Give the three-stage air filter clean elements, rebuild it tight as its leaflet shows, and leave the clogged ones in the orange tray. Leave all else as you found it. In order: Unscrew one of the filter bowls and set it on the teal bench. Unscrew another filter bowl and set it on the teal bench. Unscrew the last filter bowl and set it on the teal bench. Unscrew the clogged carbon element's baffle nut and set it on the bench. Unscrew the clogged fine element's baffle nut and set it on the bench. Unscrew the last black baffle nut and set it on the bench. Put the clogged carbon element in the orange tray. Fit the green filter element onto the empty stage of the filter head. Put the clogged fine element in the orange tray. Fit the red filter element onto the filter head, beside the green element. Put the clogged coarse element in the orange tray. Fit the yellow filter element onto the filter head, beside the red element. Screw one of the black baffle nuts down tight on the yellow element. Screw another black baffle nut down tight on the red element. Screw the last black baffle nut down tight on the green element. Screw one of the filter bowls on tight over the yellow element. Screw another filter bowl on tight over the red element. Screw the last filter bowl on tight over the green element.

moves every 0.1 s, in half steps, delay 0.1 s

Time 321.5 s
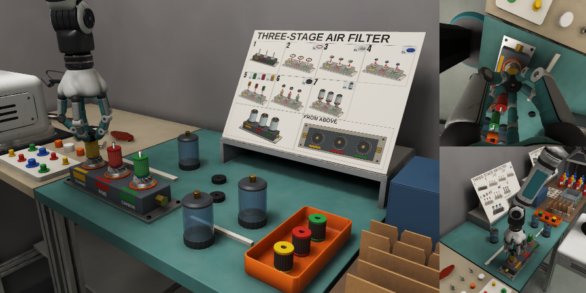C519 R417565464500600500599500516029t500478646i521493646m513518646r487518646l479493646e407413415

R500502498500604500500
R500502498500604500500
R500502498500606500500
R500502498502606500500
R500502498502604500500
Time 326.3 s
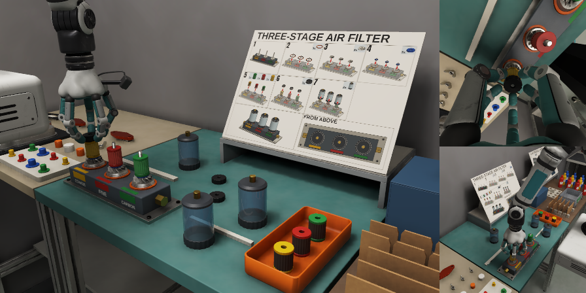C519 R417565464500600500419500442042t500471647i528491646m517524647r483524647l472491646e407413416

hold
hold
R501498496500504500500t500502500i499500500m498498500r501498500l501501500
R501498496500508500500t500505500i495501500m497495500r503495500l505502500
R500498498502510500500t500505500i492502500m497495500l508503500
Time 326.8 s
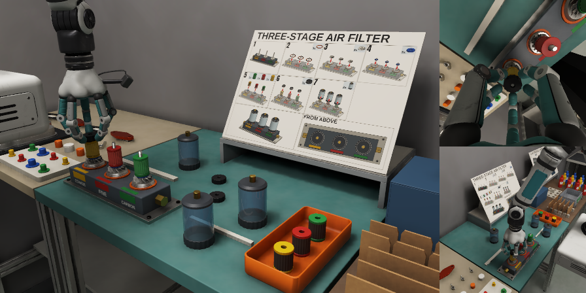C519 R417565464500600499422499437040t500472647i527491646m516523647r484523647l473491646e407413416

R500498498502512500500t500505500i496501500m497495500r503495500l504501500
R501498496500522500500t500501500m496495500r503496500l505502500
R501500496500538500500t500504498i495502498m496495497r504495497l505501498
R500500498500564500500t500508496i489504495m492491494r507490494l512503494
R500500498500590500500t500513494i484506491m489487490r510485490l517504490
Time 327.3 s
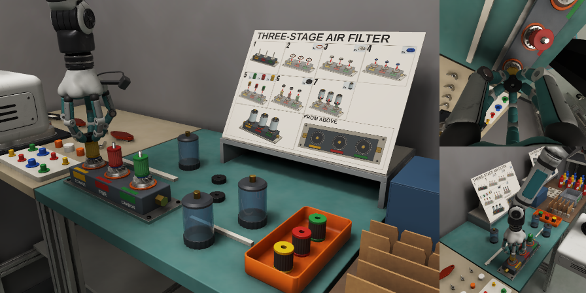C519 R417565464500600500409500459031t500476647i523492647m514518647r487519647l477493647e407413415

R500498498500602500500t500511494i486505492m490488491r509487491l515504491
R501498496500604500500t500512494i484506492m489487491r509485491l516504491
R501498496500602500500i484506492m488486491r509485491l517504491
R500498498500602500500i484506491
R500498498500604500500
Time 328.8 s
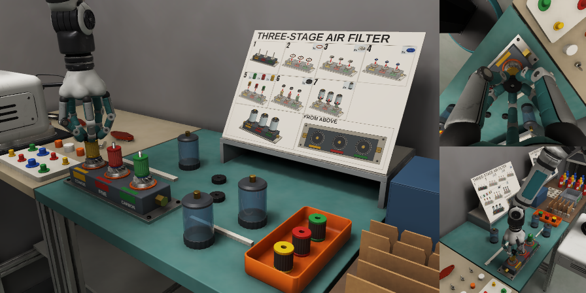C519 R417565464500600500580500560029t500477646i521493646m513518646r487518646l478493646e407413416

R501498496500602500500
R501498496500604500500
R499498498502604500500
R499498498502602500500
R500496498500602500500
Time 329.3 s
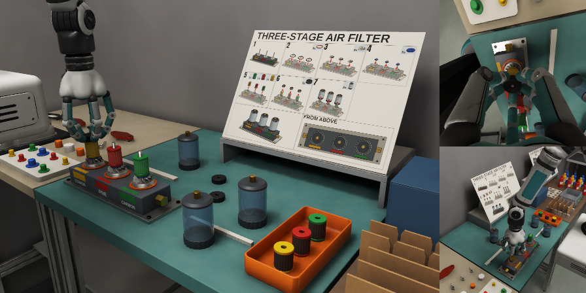C519 R417565464500600500594500467029t500477646i521493646m513518646r487518646l478493646e407413416

R500498498500604500500
R499498498500604500500
R499496498500604500500i485504492l518503491
R500498498500596500500
R500498498500558498500
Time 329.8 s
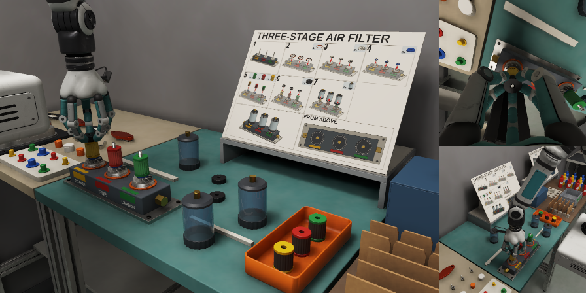C519 R417565464499600500525500403029t500477646i521493646m513518646r487518646l478493646e407413416

R500496498500520498500
Rt500510495i487504494m490489493r508487492l515503492
Rt500511494i485504492m489488491r509485491l517504491
Rt500507497i491503496m493492495r506490495l511502495
R500498498500498500500t500502499i497501499m498497499r502497499l504501499
R500498498500496500500t500499500i500500499m500500499r500501500l500499500
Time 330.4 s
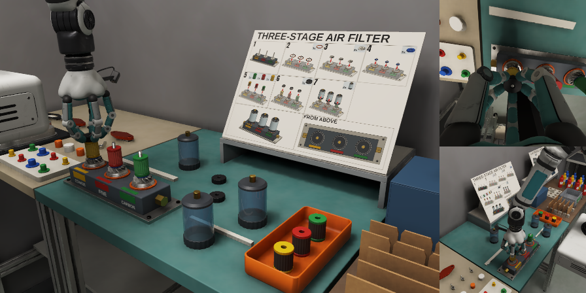C519 R417565464500600500508500400030t500477646i522493646m513518646r486518646l478493646e407413416

R500498498500494500500i500500499m500500499l499500500
R500498498500494500500i500500499m500500499r500500499
R500498498500494500500t500499500i501499500m501500500
R500498498500486500500t500497500i503499500m502502500r499502499l498499499
R501498496500452500500t500496499i503498500r498503499l497499499
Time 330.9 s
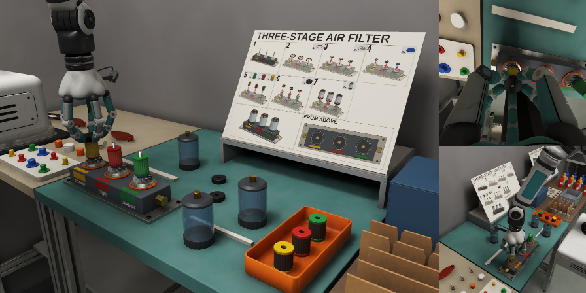C519 R417565464500600500514500401034t500475646i524493646m515520646r485520647l476492647e407413416

R501498496502414500500t500498500i502499500m502502500r498503500
R501498496502398500500
R501498496500396500500t500500501l499500501
R500500498500396500500t500499500i501500501m500501500l499500501
R499500498500396500500t500499500m500501500
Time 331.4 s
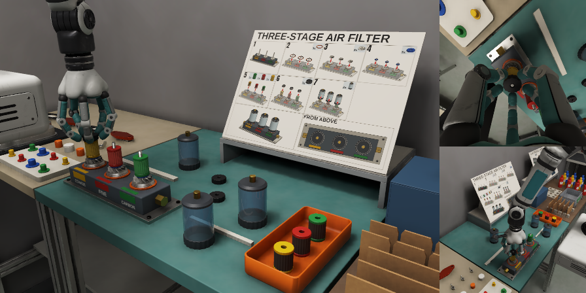C519 R417565464500600500583500444040t500472647i526491646m517522646r483523646l473491646e407413416

R499498498500396500500
R501498496500396500500
R501498496500396500500
R500498498500396500500
R500498498500394500500
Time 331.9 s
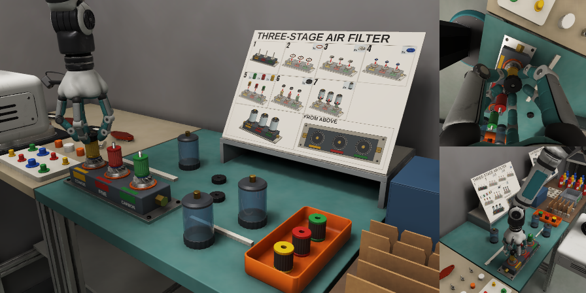C519 R417565464500600500592500539041t500471646i527491647m517523646r483523646l473491647e407413416

R500498498500394500500
R501498496500396500500
R501498496500396500500
R500498498500396500500
R500498498500396500500
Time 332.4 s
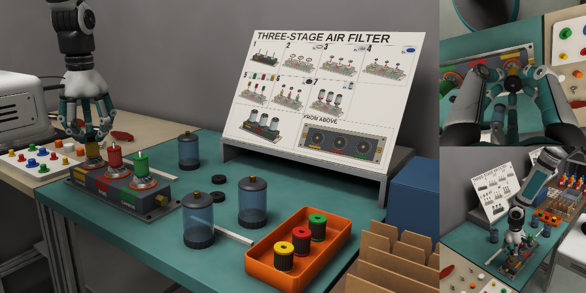C519 R417565464500600500517500598041t500471646i527491647m517523646r483523646l473491647e407413416

R500500498500396500500
R500500498500396500500
R500498498500396500500
R499498496500396500500
R499498496500394500500
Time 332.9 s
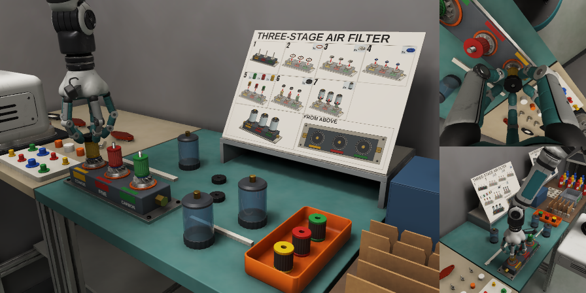C519 R417565464500600500427500568041t500471646i527491647m517523646r483523646l473491647e407413416

R500498498500394500500
R500498498502396500500
R500498498502396500500
R501498496500396500500
R501498496500396500500
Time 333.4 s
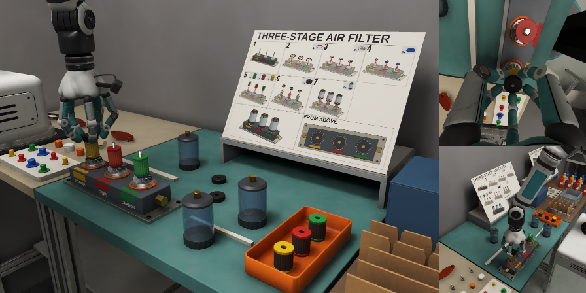C519 R417565464500600500403500476041t500471646i527491647m517523646r483523646l473491647e407413416

R500498498500424500500
R500498498500466500500
hold
hold
R500498498502504500500t500502500i498501500m499498500r501499500l502500500
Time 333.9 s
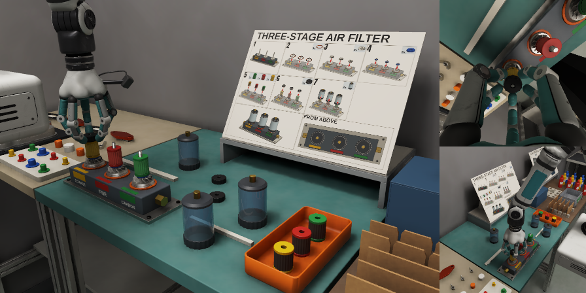C519 R417565464500600499423499436041t500471646i527491647m517523646r483523646l473491647e407413416

R500498498502508500500t500505500i495501500m497496500r503497500l505501500
R501498496500510500500
R499498496500512500500t500505500i495502500m497496500r503497500l505502500
R499498498500522500500t500502500i495502500m500499500r503496500l501500500
R501500496500538500500t500504498i493503497m496495497r503495498l506502497
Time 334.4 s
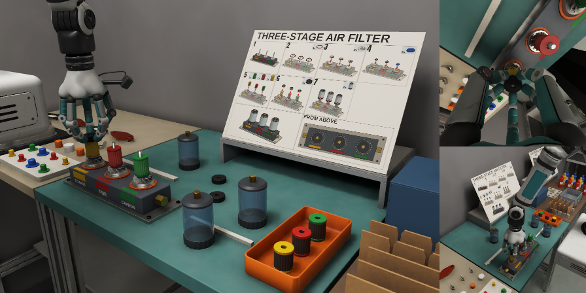C519 R417565464500600500418500443034t500476647i523492647m515520647r486521647l477492647e407413416

R501500496500566500500t500509495i487505492m491489493r507490494l513504493
R500500498500590500500t500511495i484506491m490487492r509487492l516505492
R500498498500600500500t500509496i487505493m492489494r507489494l513504494
R499498498500602500500t500509495i486505492m491488492r508488492l514505492
R499498498500604500500t500511494i484505491m490487491r509487491l516506491
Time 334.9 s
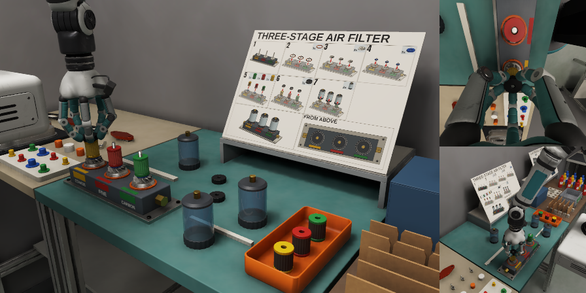C519 R417565464500600500401500514031t500477646i522493646m514519646r486519646l478492646e407413416

R500498498500604500500i483506490m489486491r510487491l517506491
R500498498500604500500m490487492
R500496498500604500500
R500496498500602500500
R500498498500602500500
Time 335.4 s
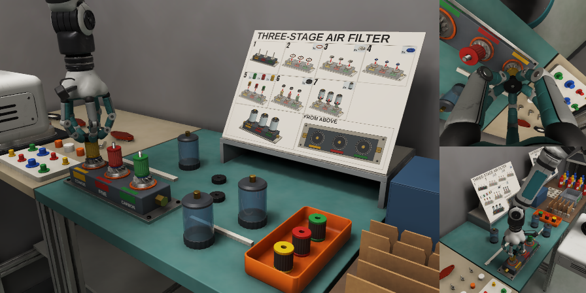C519 R417565464500600500457500590030t500477646i522493646m513519646r486519646l478492646e407413416

R500498498500604500500
R500496498502604500500
R500496498502604500500
R500498498500604500500
R500498498500602500500
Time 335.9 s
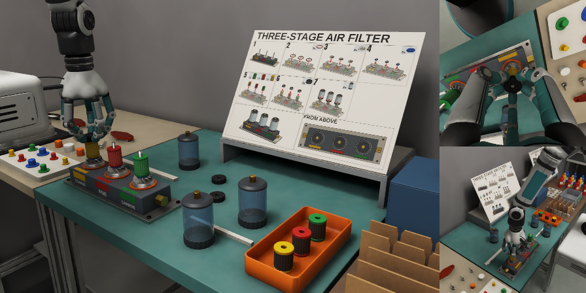C519 R417566464500600500551500586030t500477646i522493646m513519646r486519646l478492646e407413416

R500496498500602500500i483505491l516507491
R500498498500604500500
R501498496502604500500
R501496496502602500500
R501498496500602500500
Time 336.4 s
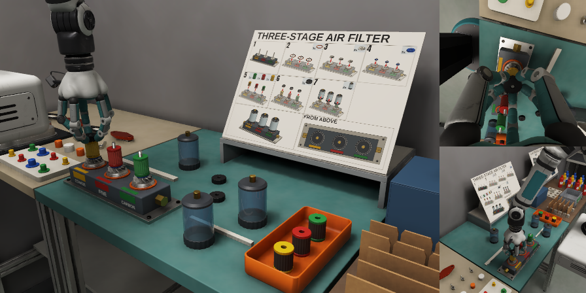C519 R417566464500600500600500505030t500477646i521493646m513519646r486519646l478493646e407413416

R501498496500604500500
R501498496500604500500
R501498496500604500500
R501498496500602500500
R501498496500602500500
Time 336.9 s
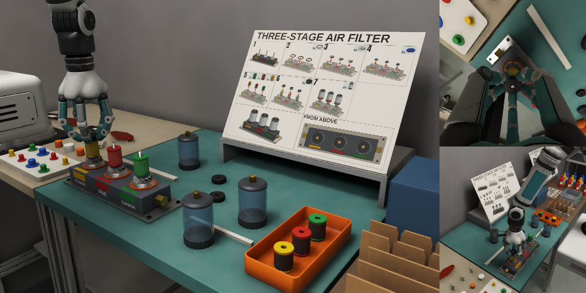C519 R417566464500600500560500420030t500477646i521493646m513519646r486519646l478493646e407413416

R501498496500596500500
R501498496500560500500
hold
R501496496500504500500
hold
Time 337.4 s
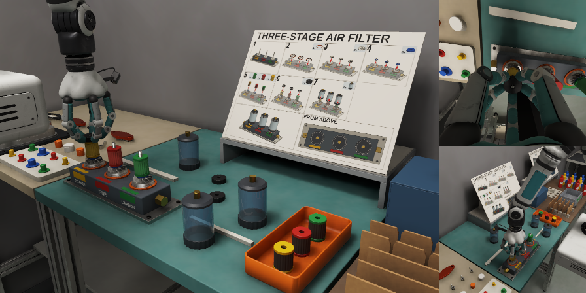C519 R417566464500600500508500400030t500477646i521493646m513519646r486519646l478493646e407413416

hold
R501498496500496500500t500509496i487503493m493490494r508490494l513505493
R500498498500494500500t500503499i495501498m498496498r503497498l504502498
R500496498500494500500t500499500i501500500m501500500r500501500l499500500
R501498496500494498500
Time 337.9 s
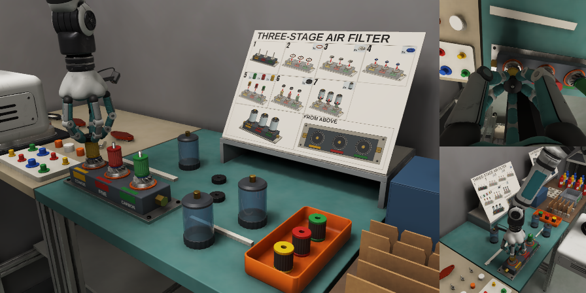C519 R417566464500600500510500400032t500477646i522493646m514519646r485519646l477492646e407413416

R499498496500492498500t500499500m501500500r500501500
R499498498500486500500i501500500m501501500l500500499
R500498498500452500500t500498500i502499500m501503500r499502500l498500500
R500498498500414500500r499501500
R500498498500398500500i503499500r499501500l498499500
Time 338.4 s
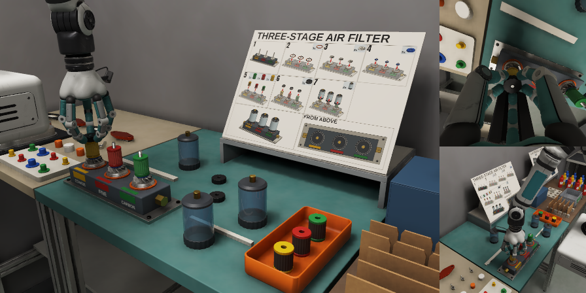C519 R417566464500600500537500407036t500474646i524492647m515521646r485521646l475492646e407413416

R501498496500396500500t500498500m501501500r499501500l498499500
R501498496500396500500
R500498498500394502500m501501500r499501500
R500498498500394502500t500499500
R500498498500396500500i501500500
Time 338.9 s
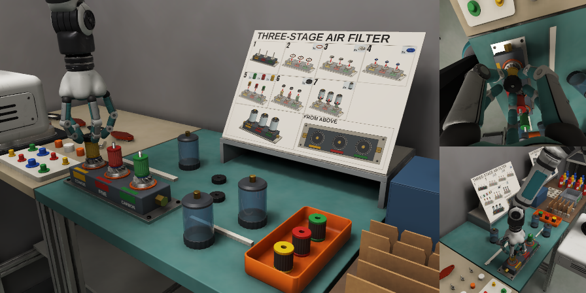C519 R417565464500600500598500481040t500472646i527491647m516523646r484522646l473491646e407413416

R500498498500396500500
R501498496500396500500
R501500496500396500500
R500500498500394500500
R499498498500394500500
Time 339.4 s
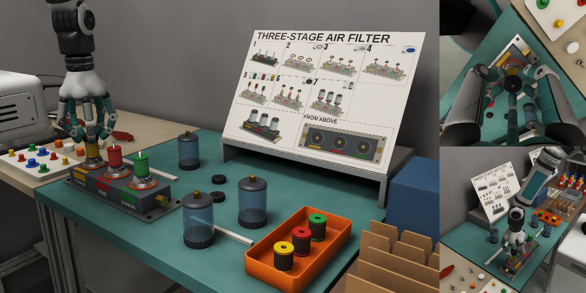C519 R417566464500600500569500572041t500471646i528491647m516523646r483523646l473491646e407413416

R499498498500396500500
R501498496500396500500
R501498496500394500500
R500498498500394500500
R500498498500396500500
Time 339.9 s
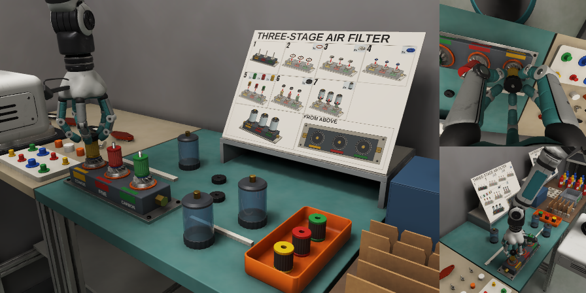C519 R417566464500600500476500597041t500471646i528491647m516523646r483523646l473491646e407413416

R500498498500396500500
R501498496500396500500
R500498498500396500500
R500498498500394500500
R500498498500394500500
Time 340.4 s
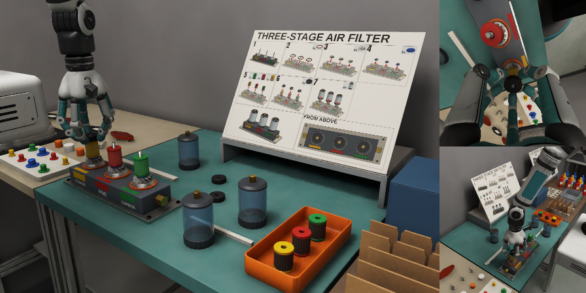C519 R417565464500600500406500533041t500471646i528491647m516523646r483523646l473491646e407413416

R501498496500396500500
R499498496500396500500
R499498498500396500500
R500500498500396500500
R501500496500426500500
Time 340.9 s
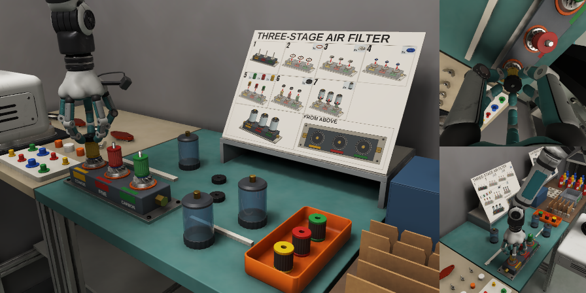C519 R417565464500600500421500439041t500471646i528491647m516523646r483523646l473491646e407413416

R501498496502470500500
hold
R500498498500500500500
hold
Ri499500500
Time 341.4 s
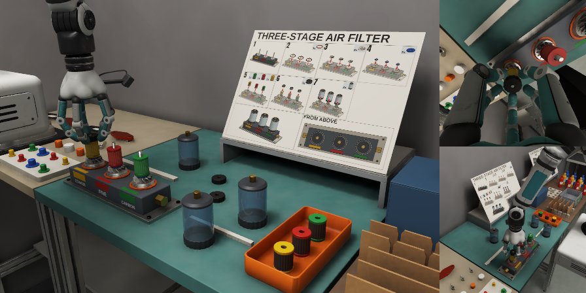C519 R417566464500600500438500422041t500471646i528491647m516523646r483523646l473491646e407413416

R501498496500504500500t500503500i496501500m499497500r502498500l503501500
R501498496500506500500t500507500i495501500m497494500r504495500l504502500
R500498498500508500500t500504500i495501500r502497500
R500498498500510500500t500504500i495502500r502497500l504501500
R500498498502520500500t500499500i495502500m500501500r499501500l504501500
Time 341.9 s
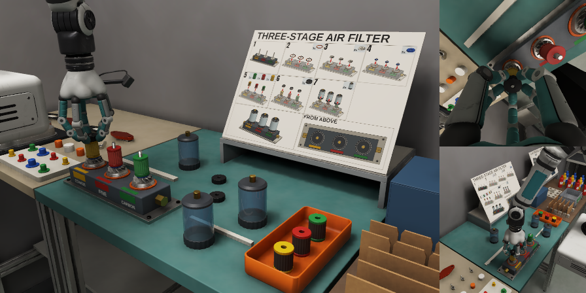C519 R417565464500600500434500425034t500476647i523492647m515520647r485520647l476492646e407413416

R500498498502532500500t500503499i496502498m497497498r502496498l504501498
R499500498500556500500t500508497i489504494m492491495r507491495l510503495
R499500498500584500500t500512494i483506490m489485491r511485491l516505491
R500498498500598500500t500512494i482507490m488485491l516505491
R500498498500602500500i483507490m489486491
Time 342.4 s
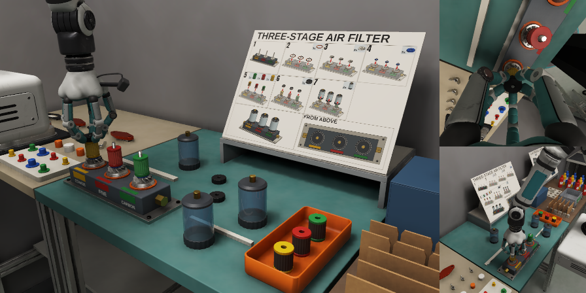C519 R417566464500600500405500469029t500478646i521492646m514518646r487519646l478494646e407413416

R500498498500602500500
R500498498500602500500r509486492l515504492
R500498498500602500500m488487491
R500498498500602500500
R500498498500602500500
